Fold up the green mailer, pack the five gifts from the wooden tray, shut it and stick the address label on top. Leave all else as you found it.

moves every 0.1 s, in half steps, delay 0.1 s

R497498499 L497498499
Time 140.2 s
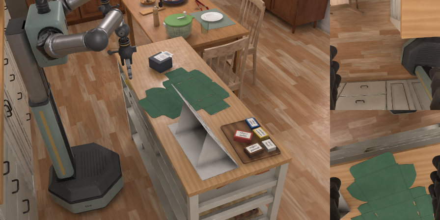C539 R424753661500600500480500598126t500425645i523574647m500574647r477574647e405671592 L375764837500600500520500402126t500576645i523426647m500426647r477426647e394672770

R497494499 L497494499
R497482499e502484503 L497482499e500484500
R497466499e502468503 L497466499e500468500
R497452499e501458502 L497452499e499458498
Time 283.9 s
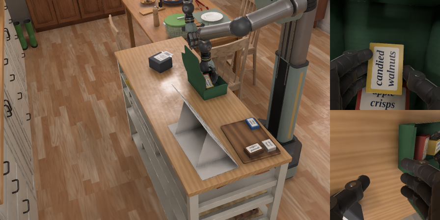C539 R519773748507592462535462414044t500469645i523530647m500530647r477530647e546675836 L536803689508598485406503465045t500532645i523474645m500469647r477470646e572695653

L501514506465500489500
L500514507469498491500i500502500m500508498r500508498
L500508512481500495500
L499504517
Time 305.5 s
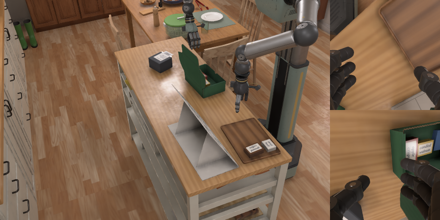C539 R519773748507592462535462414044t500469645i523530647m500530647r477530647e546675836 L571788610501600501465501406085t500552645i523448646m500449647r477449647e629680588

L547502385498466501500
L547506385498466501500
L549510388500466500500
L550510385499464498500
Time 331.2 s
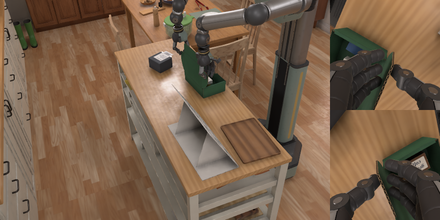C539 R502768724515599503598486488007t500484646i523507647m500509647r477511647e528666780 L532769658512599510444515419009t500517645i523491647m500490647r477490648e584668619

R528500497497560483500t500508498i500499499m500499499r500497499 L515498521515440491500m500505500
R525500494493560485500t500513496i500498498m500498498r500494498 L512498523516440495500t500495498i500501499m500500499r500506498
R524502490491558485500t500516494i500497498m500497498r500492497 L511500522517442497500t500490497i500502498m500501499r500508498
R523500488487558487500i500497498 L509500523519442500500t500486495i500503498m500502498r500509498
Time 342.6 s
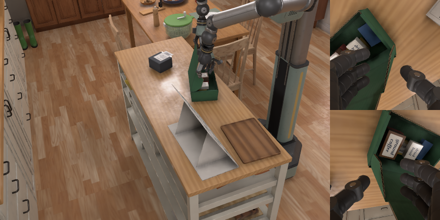C539 R527764717489596473545480413043t500469645i523530646m500529646r477529647e531672807 L526763652489598514433503426043t500531645i523470646m500471647r477471646e593656612

R494526501t500504500i500496500m500496500r500495500e500516500 L487530498498502501500t500495500i500505500m500505500r500505500e488542503
R498512501498502501500t500504500i500496500m500496500r500495500 L499516498t500496500i500505500m500505500r500505500
R502504499t500504500i500496500m500496500r500495500 L504504500t500496500m500505500r500505500
R503502498t500504500i500496500m500496500r500495500 L505500501t500496500i500505500m500505500r500505500
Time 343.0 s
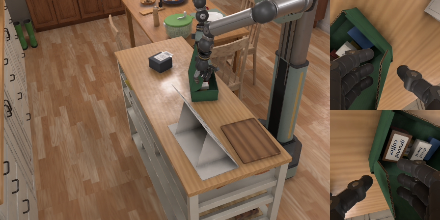C539 R525772717488595472540479411033t500473645i523525646m500525646r477523646e531676807 L522771652489598513430502428031t500526645i523476646m500477646r477477646e590663613

R503502498t500504500i500496500m500496500r500495500 Lt500496500i500504500m500505500r500505500
R502502499t500504500i500496500m500496500r500495500 L501502502t500496500i500504500m500505500r500505500
R502502499t500504500i500496500m500496500r500495500 L502504503502498499500t500496500i500505500m500505500r500505500
R504502495491512501500t500504500i500496500m500496500r500495500 L509504506510482497500t500496500m500505500r500505500
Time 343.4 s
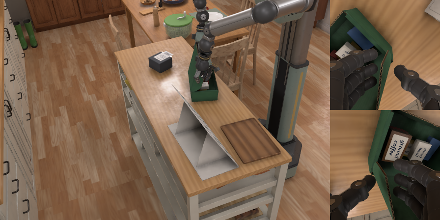C539 R525773717487595471540479411025t500478645i523520646m500520646r477517646e531676807 L523772652488598513430501428021t500522645i523481646m500483647r477482646e590663613

R509502492483526499500t500504500i500496500m500496500r500495500 L513502511522464494500t500496500i500505500m500505500r500505500
R511502491477534500500t500504500i500496500m500496500r500495500 L516502514529456494500t500496500i500505500m500505500r500505500
R511500487473536502500t500504500i500496500m500496500r500495500 L515502517532452495500t500496500i500505500m500505500r500505500
R509502485473536502500t500499500i500496500m500496500r500495500 L516502518535450495500t500501500i500505500m500505500r500505500
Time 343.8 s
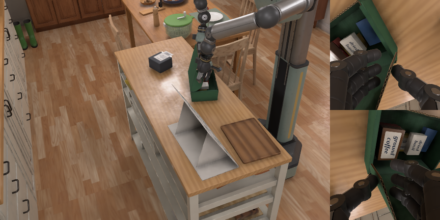C539 R526773715482591464525468408016t500482645i523516646m500516646r477512647e533681811 L524773654488596524448515416012t500518645i523486646m500488647r477488647e594668608

R511504484474534507500i500496500m500496500r500495500e512534520 L514504519537450496500i500505500m500505500r500505500
R519514486476522522500i500496500m500496500r500495500e514542519 L511504519537452499500i500505500m500505500r500505500
R530524491483508534500i500496500m500496500e519558519 L510504520535456504500i500505500r500504500
R528524499492502533500i500496500m500496500e522564517 L514510515525474515500t500497499i500500499m500500499r500500499
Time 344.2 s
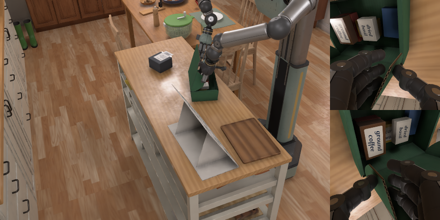C539 R528775711466581453508452413013t500480645i523511646m500511646r477506647e536688816 L527774658478588542483539410008t500520645i523492647m500494647r477493647e605677599

R520520502498498527500i500496500m500496500e522556513 L520518506513490525500t500493498i500501499m500501499r500502499
R517520501501498525500i500496500m500496500e519552505 L523522503508498528500t500489496i500502498m500503498r500504497
R514520501500498523500i500501500m500501500e515550493 L524522502506500529500t500489496m500504498
R513520499500498523500t500504499i500500499m500500499r500498499e508548479 L523524500503502528500i500503498r500506497
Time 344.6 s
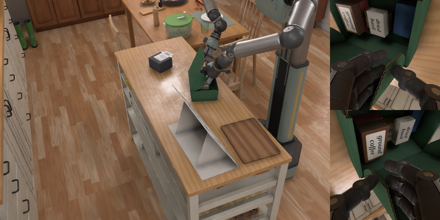C539 R533780711449571451518453414009t500480645i523507646m500507646r477504647e540701819 L530777660460577550487549414003t500517644i523494646m500496646r477494646e618686592

R512520500500498523500t500505498i500499499m500499499r500497499e503550463 L522524498501502528500t500493498i500502500m500504499r500506498
R513520502500498523500e502552454 L521524496499502529500t500494498m500504498
R513518502500498523500t500505499r500497499e509560450 L521526496499502529500i500501500m500505498
R513524502502496527500t500505499i500499500m500499500e524574450 L521534496497504534500m500506498r500508497
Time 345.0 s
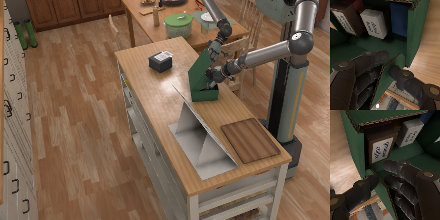C539 R535784712440563451526457413007t500482644i523506646m500506646r477504647e542712813 L533782660445566551476546414001t500514643i523497645m500496646r477494646e628692589

R513532502505496535500t500506499i500499500m500498500r500495498e548594459 L521544499495506543500
R511526503503498531500t500507497i500498499m500498499r500494497e552582473 L518542499495504538500
R505510501500500519500t500508497i500497499m500497499r500493497 L509522499498500520500
Ri500497499m500497499r500491496
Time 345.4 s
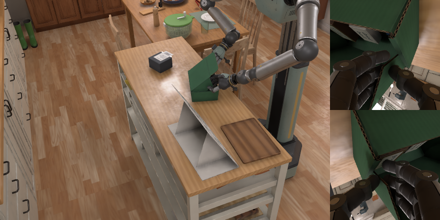C539 R537790712429551451536466413003t500484644i523505645m500504645r477505647e550728805 L537789659430550552461535414000t500514643i523497644m500496646r477495646e634702590

Rr500490496
Rm500497499
L503504501t500495499i500501500m500507497
Rr500490495
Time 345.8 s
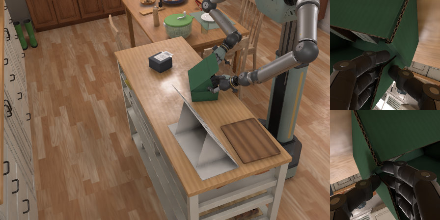C539 R537791712428548451537467413001t500485643i523502644m500504645r477504647e551730804 L537790659429548551461533414000t500514643i523497644m500496646r477495646e634703591

R501496502
R499496503
hold
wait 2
L501498502500500500500
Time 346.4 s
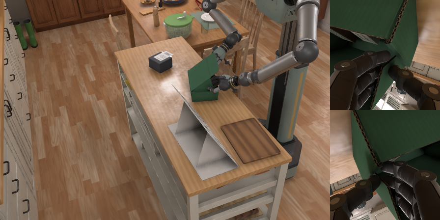C539 R537790712428548451537467413001t500485643i523502644m500504645r477504647e551730804 L537790659429548551461533414000t500513643i523498644m500496646r477495646e635703591

Lm500508496
hold
hold
Rr500489495 L501498502500500500500
hold
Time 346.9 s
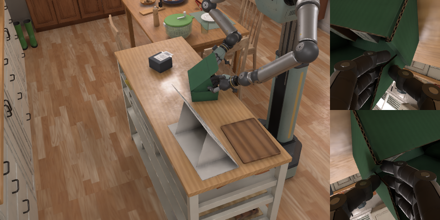C539 R537790712428548451537467413001t500485643i523502644m500504645r477504647e551730804 L537789659428548551461533414000t500513644i523498644m500496646r477495646e635703590

hold
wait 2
L503504501t500498499m500504498r500504498
L503510501501502497500t500499500m500501500r500501500
L504512500t500501500i500499500m500499500r500499500
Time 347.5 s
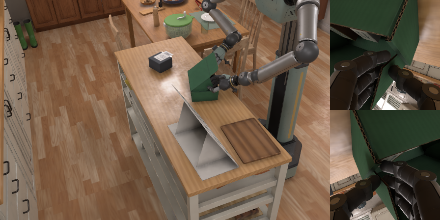C539 R537790712428548451537467413001t500485643i523502644m500504645r477504647e551730804 L537789659428548551461533414000t500513643i523498644m500496646r477494647e635703591

L504508502
Lt500502500i500498500m500500499r500499499
Lt500502500i500498500m500499499
Lt500506500i500494500m500495499r500495499
Rt500505499i500499500m500497499r500489494 Lt500511501i500486502m500486500r500487500
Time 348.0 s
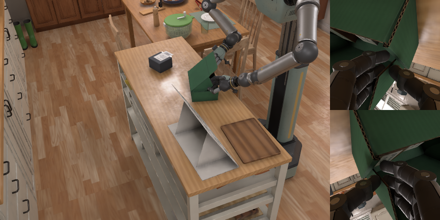C539 R537790712428548451537467413001t500485643i523502644m500504645r477503647e551730804 L537791659429548552461534415004t500515644i523497644m500494646r477492647e634703591

Lt500513501i500482502m500483500r500483500
Lt500514501i500482502m500484501r500485500
Lt500514501i500484501m500486501r500487500
Lt500509500r500492500
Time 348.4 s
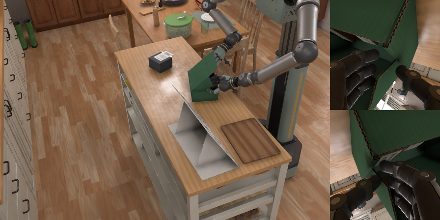C539 R537790712428548451537467413001t500485644i523502644m500504645r477503647e551730804 L537791659429548552461534415031t500526644i523480646m500478646r477477646e634703591

Lt500504500m500495500
hold
Lt500499500
Lt500498500
L504496502
L505494501
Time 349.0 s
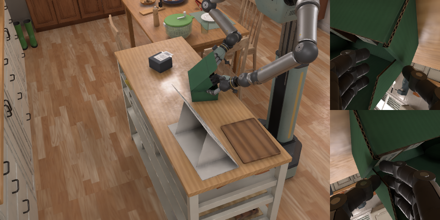C539 R537790712428548451537467413001t500485644i523501644m500504645r477503647e551730804 L537791659429548552461534415047t500534645i523470647m500470647r477469646e634703591

L510490501
L519484500t500499500
L529478498
L538470498
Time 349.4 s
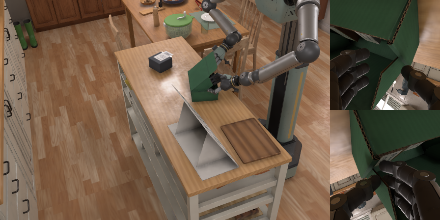C539 R537790712428548451537467413001t500485644i523501644m500504645r477503647e551730804 L540788659429548552461534415045t500533645i523470647m500470647r477469646e638701589

L534468475498498492500
Rm500496498r500488493 L519472435494498478500
L504464422492496463500
L495444442490494450500
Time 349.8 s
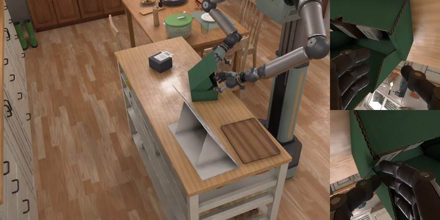C539 R537790712428548451537467413001t500485644i523501644m500504645r477503647e551730804 L546783652433555550464535413045t500532645i523470647m500470647r477469646e645694586

L489426467489492443500e457428495
L480418486488488442500e421426506
L482420509493478446500
L487422532498464454500
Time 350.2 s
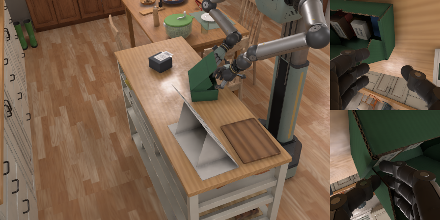C539 R537790712428548451537467413001t500485644i523501644m500503645r477503646e551730804 L543767643459582540488539409045t500532645i523470647m500470647r477469646e634677586

L492432549504454467500
L493440561507446477500
L492448571510444482500
L489458582509444485500
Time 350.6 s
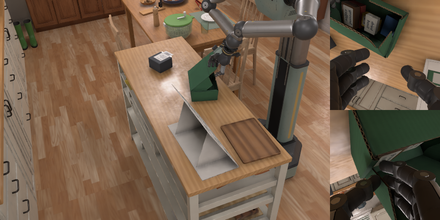C539 R537790712428548451537467413001t500485644i523501644m500503645r477502646e551730804 L542753653466589530531541414045t500532645i523470647m500470647r477469646e623671590

L485476598509446485500e407480547
L478498614508452486500
L473512622506456487500
L473516622507460489500
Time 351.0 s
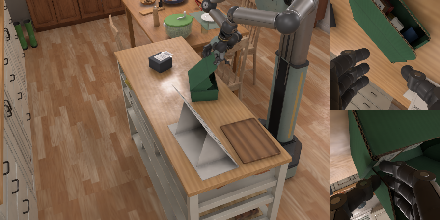C539 R537790712428549451537468413000t500485644i523501644m500503645r477502646e551730804 L537750675466591523565541435045t500532645i523470647m500470647r477469646e600669603

L483520606506464491500e409508586
L498528581506472494500
L512532551502482496500
L524532520
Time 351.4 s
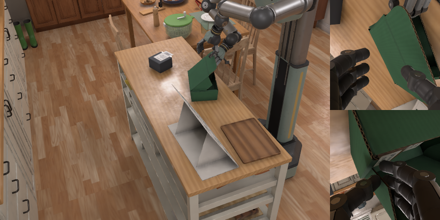C539 R537790713428548451537467413000t500485644i523501644m500503645r477503646e551730804 L534756696467592518581538455045t500532645i523470647m500470647r477469646e585672618

L524524502
hold
hold
L503500501
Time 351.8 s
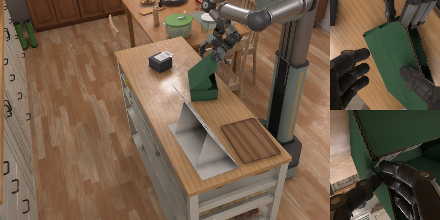C539 R537790712428549451537467413001t500485644i523501644m500503645r477502646e551730804 L537760697467593518581538456043t500530644i523470647m500470647r477469646e585674618

Lt500503501
Rt500502499m500498499r500494497
R504496500t500499500m500499500r500500501e505502509 L504500500t500504501
Ri500501500m500501500r500501500e506504510
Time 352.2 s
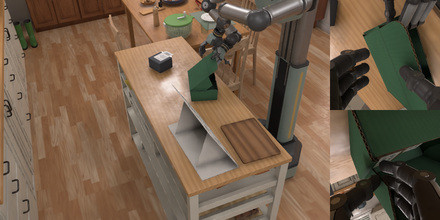C539 R537790712428549451537467413001t500485644i523501644m500504645r477502646e551730804 L537760697467593518581538456043t500530645i523470647m500470647r477469646e585674618

Rm500501500 Lt500505501
R502498499500500500500t500499500i500502500m500502500r500501499
Rt500499500i500502500r500501499
Rt500495500i500506500m500506500r500505499
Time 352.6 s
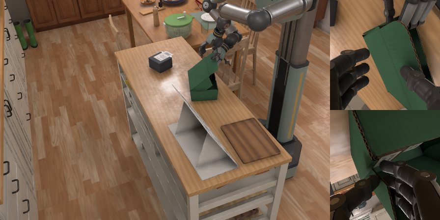C539 R537790713428549451537467413004t500483644i523502644m500505645r477504646e552731805 L538760697467593518581538456044t500531645i523470647m500470647r477469646e585674618

Rt500490501i500514502m500513501r500514500 Lt500504500
Rt500484500i500518502m500517501r500518501
Rt500482500i500519502m500517501r500519501
R504498500t500486500i500517501m500515500r500516500
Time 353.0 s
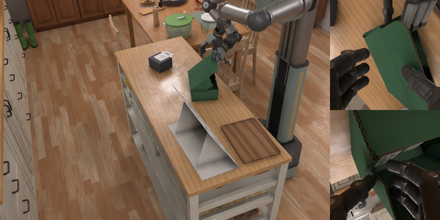C539 R537790712428549451537467413023t500475645i523514646m500515646r477515646e552731805 L538760697467593518581538456046t500533645i523470647m500470647r477469646e585674618

Rt500489500i500515500m500514500r500514500 Lt500502500
Rt500490500i500513500m500513500r500513500
Rt500489500i500512500m500512500r500512500
Rt500488500i500512500m500512500r500512500 Lt500501501
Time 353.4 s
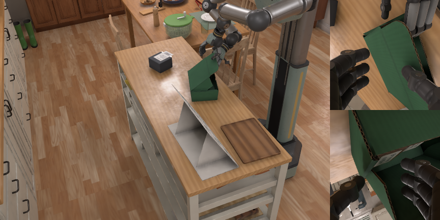C539 R537790712428549451537467413055t500460645i523533646m500533647r477533647e552731805 L538760697467593518581538456046t500533645i523470647m500470647r477469646e585674618

Rt500488500i500512500m500512500r500512500
Rt500487500i500512500m500512500r500512500
Rt500487500i500512500m500512500r500512500 Lt500501500
Rt500487500i500512500m500512500r500512500
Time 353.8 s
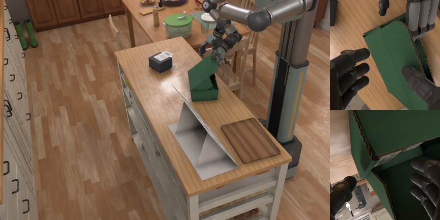C539 R537790712428549451537467413082t500447645i523547647m500547647r477547647e552731805 L538760697467593518581538456046t500533645i523470647m500470647r477469646e585674618

Rt500488500i500512500m500512500r500512500
Rt500490501i500512500m500512500r500512500 Lt500501500
Rt500492501 Lt500501500
Rt500495500 Lt500501500
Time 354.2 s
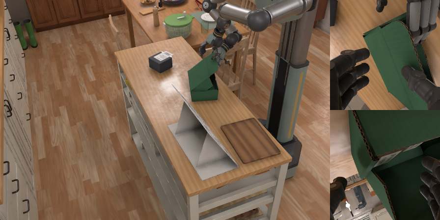C539 R537790712428549451537467413111t500433645i523561647m500561647r477562647e552731805 L538760697467593518581538456046t500533645i523470647m500470647r477469646e585674618

Rt500498499 Lt500499500
Rt500501499 Lt500499500
R503496501t500502500e505502509
R504494500t500503500e510504513
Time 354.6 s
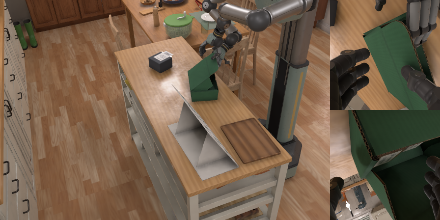C539 R537790712428549451537467413118t500430645i523566647m500566647r477566647e553731806 L538760697467593518581538456045t500532645i523470647m500470647r477469646e585674618

R506494499e510506513 Lt500501500
R510490501e514510515
R519484505e523516519 Lt500501500
R529474506e530520519
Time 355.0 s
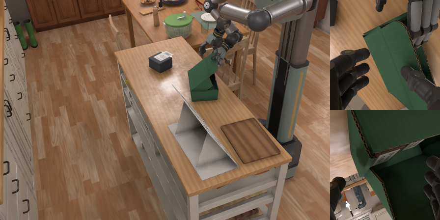C539 R538789712428549451537467413116t500432645i523566647m500566647r477566647e555733808 L538760697467593518581538456044t500532645i523470647m500470647r477469646e585674618

R539466507e539526518
R532472525495504489500e537508545
R512486554486512466500e520462594
R496496566479516454500e501420617
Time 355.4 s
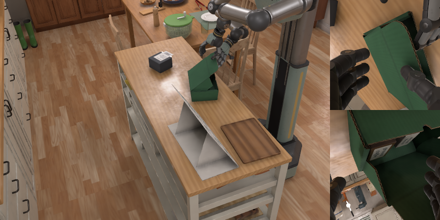C539 R544783715429551451535465413115t500433645i523566647m500566647r477566647e563737814 L538760697467593518581538456044t500532645i523470647m500470647r477469646e585674618

R489500563480514456500e491398608
R489500556484512458500
R489498544485512460500 Lt500503501
R490500534485514460500
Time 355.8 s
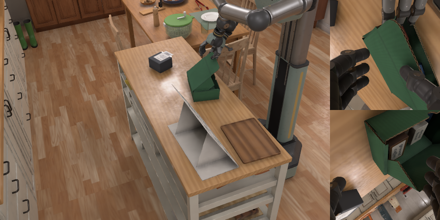C539 R542783730444566450508444417116t500433645i523566647m500566647r477566647e562712840 L537760697467593518581538456043t500531645i523470647m500470647r477469646e585674618

R489504528484514458500 Lt500503501
R484508519483514452500 Lt500503501
R476512510481516446500 Lt500503500
R473512502481518441500 Lt500504500
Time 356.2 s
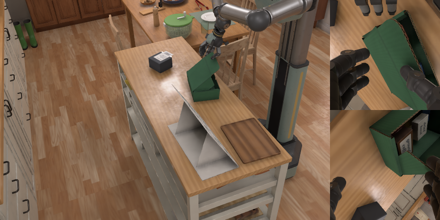C539 R540784734459574446484436425116t500433645i523566647m500566647r477566647e562701846 L538760697467593518581538456044t500531645i523470647m500470647r477469646e585674618

R472510496481518441500
R473510491479518443500
R474510488478518445500 L504498500
R474510488478518445500 L501492506500504500500
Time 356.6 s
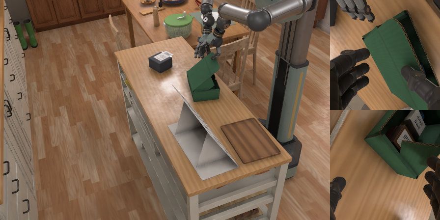C539 R534788733487576437443442442116t500433645i523566647m500566647r477566647e559698844 L537760697467593518581538456045t500533645i523470647m500470647r477469646e585674618

R474512488478518445500e477510474 L498486513500506500500
R475514490479518447500 L496486512501504502500t500500501
R474514492479518447500 L495490510t500498500
R477514493478518445500 L496492509500502500500
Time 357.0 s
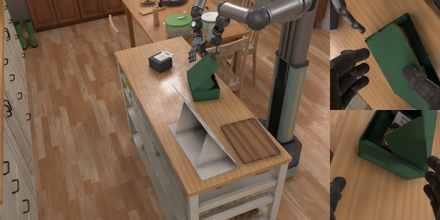C539 R528790731505568427419460457116t500433645i523566647m500566647r477566647e555699840 L537758699467592519580538454047t500534645i523470647m500470647r477469646e584673619

R476512491478518445500 L495492508
R478514490479516447500 L494490506
R479514489478516448500 L497492507
R480512491479518450500 L500494504
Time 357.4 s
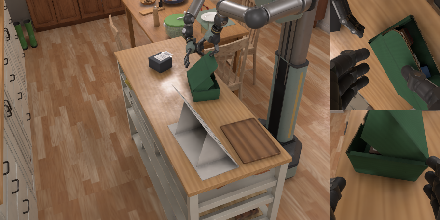C539 R523793729520550416404493473116t500433645i523566647m500566647r477566647e553707834 L535757701467593519580538453045t500533645i523470647m500470647r477469646e583672621

R483510492483516457500
R491504494491510473500
R501500497497504490500
hold
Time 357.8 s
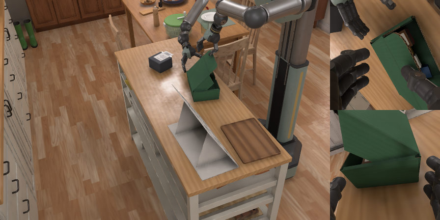C539 R519795728523532408404521483116t500433645i523566647m500566647r477566647e553716827 L534756702467593519580538453045t500532645i523470647m500470647r477469646e583672621

hold
R502498499
hold
L501500497
hold
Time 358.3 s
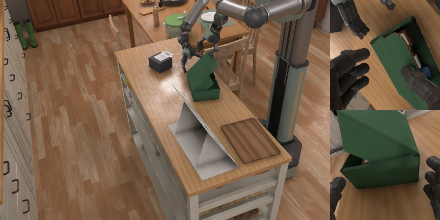C539 R519795728523532408404521483116t500433645i523566647m500566647r477566647e554717827 L534756702467593519580538453045t500532645i523470647m500470647r477469646e583672621

hold
hold
R503500477500496500500t500498500i500502500m500502500r500502500
R501502455500492500500
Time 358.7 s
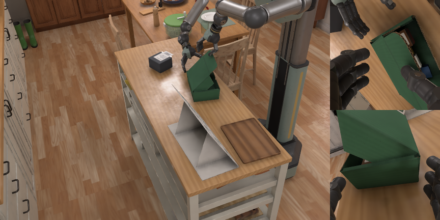C539 R519795727523532408404521483116t500432645i523566647m500566647r477566647e554717827 L534756702467593519580538453045t500532645i523470647m500470647r477469646e583672621

R496504439499488498500
R495506438501488497500i500501500
R502504445502492499500
R509500462 L507500500500498500500
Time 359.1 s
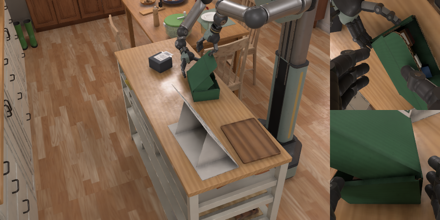C539 R518797714531531410406523475120t500431645i523568647m500568647r477568647e548720815 L534757702467593519580538453045t500532645i523470647m500470647r477469646e583672621

R511498479 L519506507500492500500
L529516513501484502500
L531526512502486503500
R502496499500500500500 L527532507503492505500
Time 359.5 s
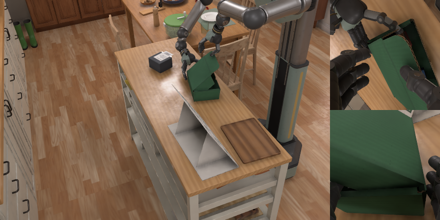C539 R519797711532532411406522475120t500430645i523568647m500568647r477568647e547721812 L538760704465592517583539460043t500530644i523470647m500470647r477469646e582675623

R501496497 L521538499504496507500t500503501e506524491
L516542495504498507500t500504501e510528489
Rt500500499 L510546497502500508500t500506501
Rr500497500 L501548497503500510500
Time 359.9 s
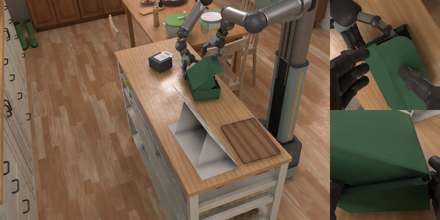C539 R519797711532532411406521474120t500430645i523568647m500568647r477570646e547721812 L541766704461590518582543462040t500528644i523470647m500470647r477469646e583678622

L492544498503500510500t500508502
Rr500495501 L485540495503500510500t500508502
Rr500495501 L482534494505500509500t500509502
R503496501501498497500t500499500m500499500 L482528494505500509500
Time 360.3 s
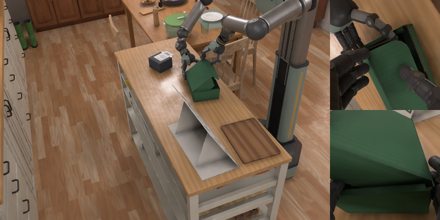C539 R518797711531532410406521475122t500431645i523568647m500570646r477571645e547721812 L538775704455587521579550464046t500533645i523470646m500470647r477469646e586688619

R502496503501490497500r500493502 L487518494
R502496508501480497500i500499500m500495501r500491503 L490514492i500498501
R499496510502476496500m500493502r500489504 Lt500497500i500499501m500502500r500501500
R498496508502476496500i500497500m500491502r500488504 L492512491499498503500t500492498i500500501m500503499r500503499
